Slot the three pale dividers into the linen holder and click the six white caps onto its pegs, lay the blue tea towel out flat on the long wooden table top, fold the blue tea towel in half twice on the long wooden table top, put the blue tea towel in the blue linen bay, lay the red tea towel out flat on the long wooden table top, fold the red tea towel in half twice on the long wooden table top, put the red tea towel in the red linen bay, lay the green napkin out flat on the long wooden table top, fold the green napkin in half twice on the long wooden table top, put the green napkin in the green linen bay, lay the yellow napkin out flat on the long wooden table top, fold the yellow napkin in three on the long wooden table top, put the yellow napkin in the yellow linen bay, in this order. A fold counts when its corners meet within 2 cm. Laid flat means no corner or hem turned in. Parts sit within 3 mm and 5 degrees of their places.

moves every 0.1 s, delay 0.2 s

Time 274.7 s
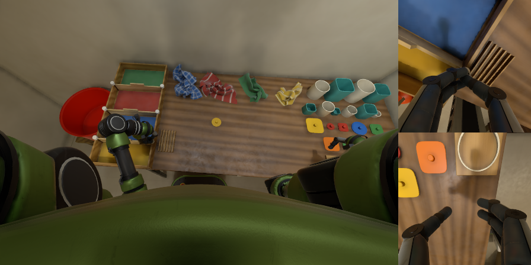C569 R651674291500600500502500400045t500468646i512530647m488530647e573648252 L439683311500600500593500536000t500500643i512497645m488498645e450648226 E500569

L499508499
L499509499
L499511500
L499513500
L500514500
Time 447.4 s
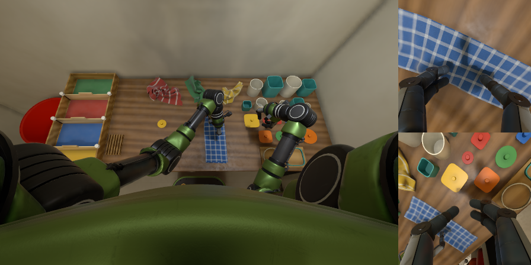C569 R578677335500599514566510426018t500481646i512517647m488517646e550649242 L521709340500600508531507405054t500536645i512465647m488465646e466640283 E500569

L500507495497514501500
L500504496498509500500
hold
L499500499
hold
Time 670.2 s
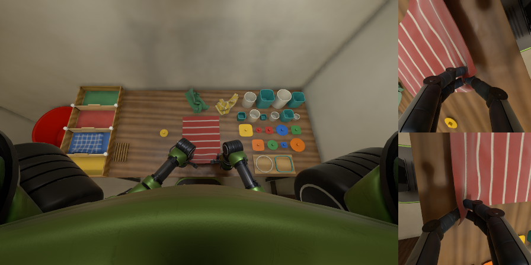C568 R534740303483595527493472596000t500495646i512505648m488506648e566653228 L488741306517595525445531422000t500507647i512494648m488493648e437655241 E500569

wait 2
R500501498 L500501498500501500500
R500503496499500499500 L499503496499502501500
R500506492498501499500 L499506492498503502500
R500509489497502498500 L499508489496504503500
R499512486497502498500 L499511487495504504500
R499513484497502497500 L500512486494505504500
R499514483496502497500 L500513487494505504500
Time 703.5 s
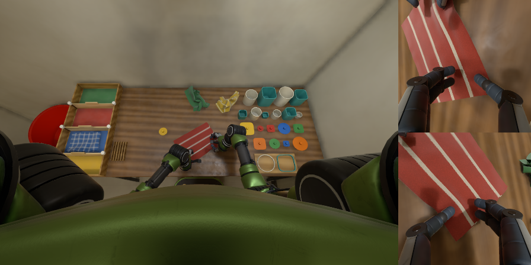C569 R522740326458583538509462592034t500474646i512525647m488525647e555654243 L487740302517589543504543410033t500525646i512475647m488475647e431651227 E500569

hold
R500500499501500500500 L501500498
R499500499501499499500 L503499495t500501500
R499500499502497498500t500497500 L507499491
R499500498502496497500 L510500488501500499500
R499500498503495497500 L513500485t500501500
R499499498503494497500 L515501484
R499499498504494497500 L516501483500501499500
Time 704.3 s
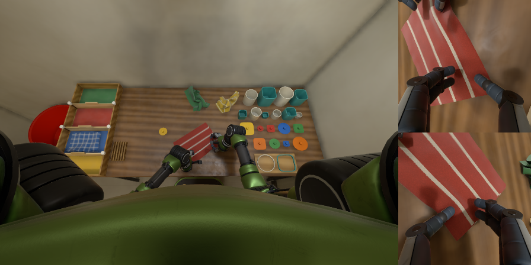C569 R522740326459583538506461592034t500474645i512525647m488525647e555654242 L488740300517588543504543410034t500526645i512475647m488475647e430651227 E500569

R498499498504493497500 L517501483501501499500
R498499498504493497500t500498501 L517500483
R498499498503493497500 L518500484501500498500
R498499498503494497500 L519500485
R499499498503494497500 L519500486t500502501
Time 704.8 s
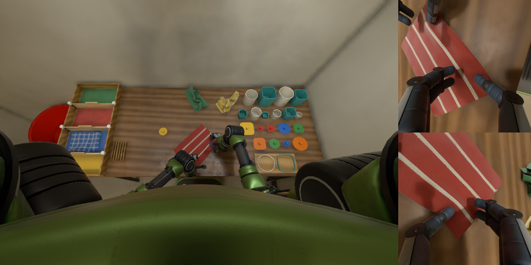C569 R521740326459583539497456590035t500473645i512525647m488525647e556654241 L495740294519588544504544410033t500525645i512475647m488475647e426651229 E500569

R498500498504494497500 L519500487
R498500498504493498500t500499500 L519500488500501499500t500503501
R498500498504493498500 L520500488501501499500
R499500498503493498500 L521500489501501498500
R499500498503493497500 L522500490
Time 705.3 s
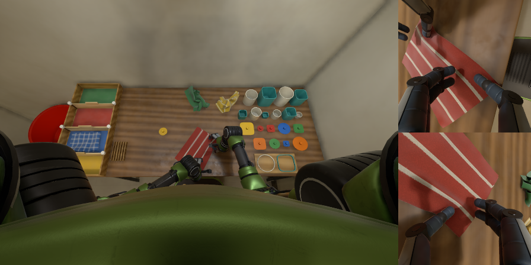C569 R520739325459583539487453587035t500473646i512525647m488525647e556654240 L502740288520587545505545411033t500525645i512475647m488475647e425651233 E500569

R499500498503494497500 L522500491
R498500498504494497500t500499501 L522500493501500499500
R498500497504493497500 L522499494
R499500497504493497500 L522499495501500499500
R499500497504493497500 L522499495t500503500
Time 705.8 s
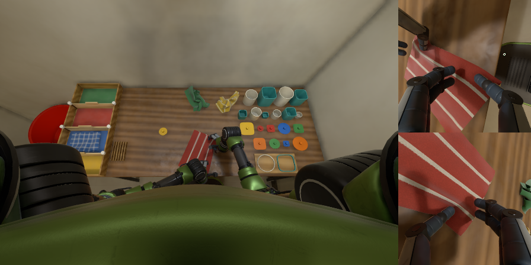C569 R520739325458582538478450584034t500474645i512525647m488525647e557654240 L510740285521586546505546411033t500526646i512475647m488475647e426652238 E500569

R499500498503494498500 L522499496500500498500t500503500
R499500498503494498500t500498500 L521499497
R499500499503495498500 L517499498
L513500499
L507500499
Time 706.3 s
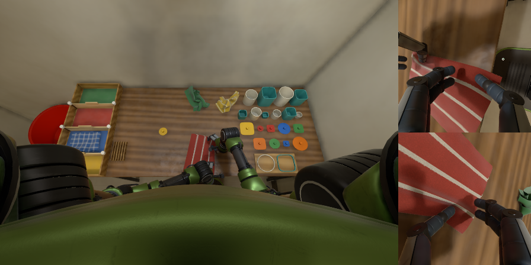C569 R519739324458582538469447579034t500474646i512525647m488525647e557654238 L518740283523586546506546412035t500527645i512475647m488475647e431653241 E500569

hold
Lt500500501
L501500499
hold
hold
Lt500500499
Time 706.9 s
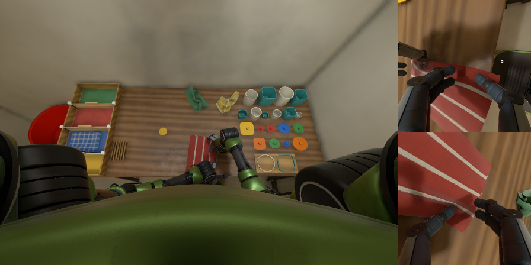C569 R519739324458582538466446577034t500474646i512525647m488525647e557654238 L522740283523586546506546411035t500527646i512475647m488475647e433653242 E500569

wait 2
R501500499 L502500499
R502500499 L504500499
R503499498 L506500498
R505500497 L509500497t500500501
R506500497 L510500497
R507500497 L511500497
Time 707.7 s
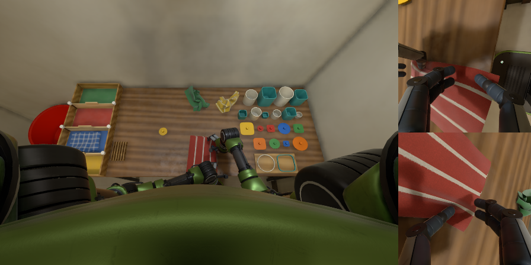C569 R520739323458582538466446577034t500474646i512525647m488525647e557654238 L523740283523586546506546411034t500526645i512475647m488475647e434654243 E500569

R507500497 L510500497
R506499497 L509500497
L508500497
R503499499 Lt500501500
Rt500499500
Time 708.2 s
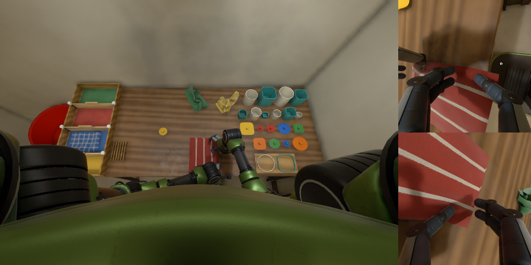C569 R522739323458582538466446577034t500474646i512525647m488525647e557654236 L527740282523586546506546412033t500526646i512475647m488475647e437654244 E500569

L501500499
R500500499
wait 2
R500495499 L499496499
R500490498t500501500 L496492499
R500484497 L490488497
R499481494 L483486495501501499500
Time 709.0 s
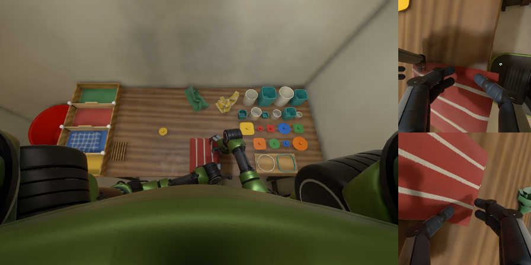C569 R523739322458582538466446577035t500473646i512525647m488525647e557654236 L528740282523586546506546411034t500526646i512475647m488475647e438654245 E500569

R499482491 L474488492
R499484487 L466491490501501498500
R499488484 L460495489500500498500
R499491482 L458497489500500498500
R499495478500502500500 L460499489500500498500
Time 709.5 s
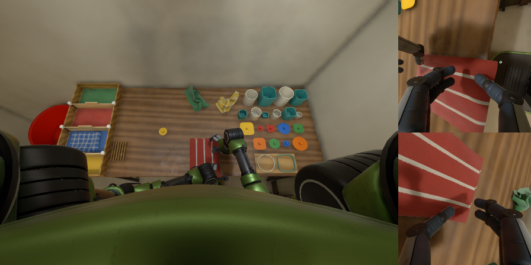C569 R523733320458582539466446577034t500474646i512525647m488525647e558653232 L521736280524585546506547412034t500526646i512475647m488475647e429653242 E500569

R500499473499504501500 L464501490
R500502466498508502500 L469502491500501498500
R501505461498511502500 L474503492
R502508456497513502500 L478504492
R502509454497514502500 L480505493501500499500
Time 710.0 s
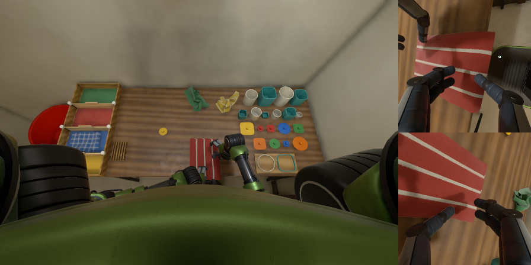C569 R523731312459582539469447579034t500474646i512525647m488525647e561651224 L507735276527585546507546412034t500526646i512475647m488475647e416649236 E500569

R503509453497515503500 L482504493
R503508453497515503500 L482504494501500499500
R503508453497515503500 L482504494500500499500
R503508453497514503500 L482504494500500499500
R502508455497514503500 L482504494
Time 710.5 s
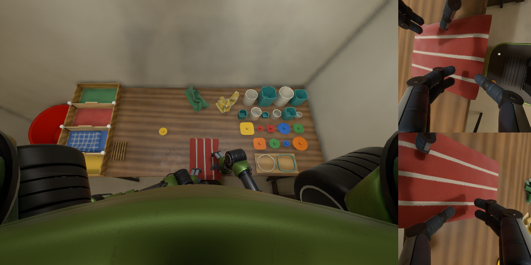C569 R523734295464583544486449585034t500474646i512525647m488525647e568646211 L499737274528584546507546412034t500526646i512475647m488475647e409646232 E500569

R502508459497513503500 L483504494500500499500
R501506467498511502500 L486503495
R502504475498508502500 L490502497
R501502485 L494501499
hold
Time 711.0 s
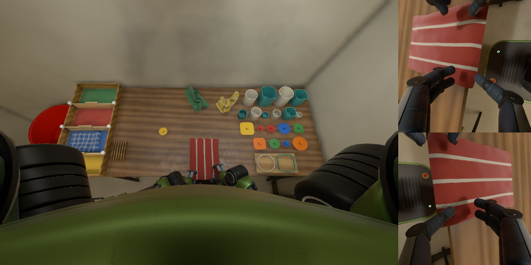C569 R524737278470583547504452588034t500474646i512525647m488525647e582640205 L492738271529584546508546412034t500526646i512475647m488475647e405643229 E500569

hold
hold
R500500499
hold
hold
hold
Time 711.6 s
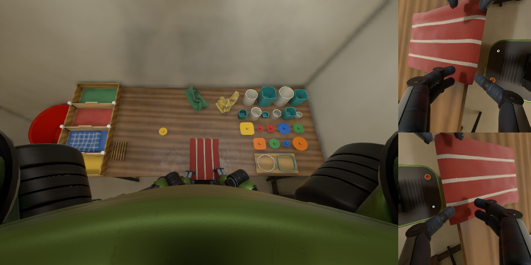C569 R524738274471583547508453588034t500474646i512525647m488525647e586638205 L490739271529584546508546412034t500526646i512475647m488475647e404643228 E500569

hold
R500501501
L500501501
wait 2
L500500500
hold
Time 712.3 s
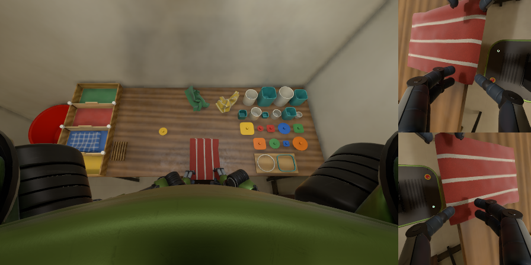C569 R524738275470583547508453588034t500474646i512525647m488525647e586638205 L490739271529584546508546412034t500526646i512475647m488475647e404643228 E500569

hold
R500502498t500492500i500508500m500508500 L500502500t500508500i500492500m500492500
R500505496t500489500i500511500m500511500 L500505500t500511500i500489500m500489500
R500511492 L500510499
R500515490 L501513499
R500516491 L501514499
R500515493 L501513499
R500513496 L500511500
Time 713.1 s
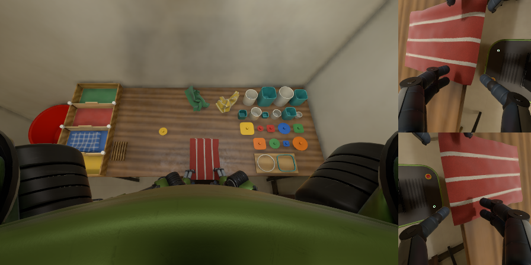C569 R524741273471583547508453588054t500464646i512535647m488535647e588639207 L490741271529584546508546412054t500537646i512465647m488465647e405643229 E500569

R500511497 L500510500
R499508498 L499507499
R499505497 L499505498
R500503496 L500502497
R500501495 L500501496
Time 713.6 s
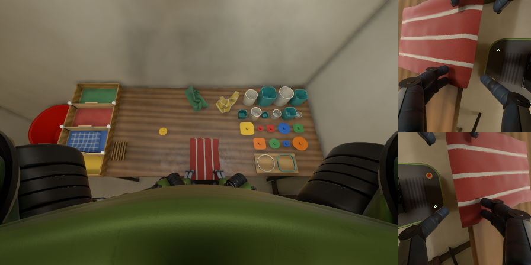C569 R524746271470583547508453588055t500463645i512536647m488536647e590639211 L490746271529584546508546412055t500537646i512465647m488465647e407645230 E500569

R500500495 L500500495
R500500495
L500500497
hold
hold
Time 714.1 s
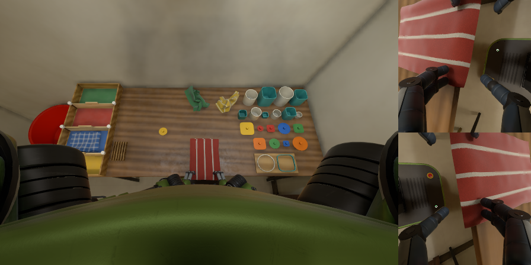C569 R524746269471583547508453588056t500463645i512536647m488536647e593639213 L490746269529584546508546412056t500537646i512465647m488464647e406644231 E500569

hold
R501500500502500500500m500499500 L499500500503500500500
R502500501505501500500 L498500501506500500500
R503500502510502500500 L497500502509499500500
R503499504512502500500 L497500504511498499500
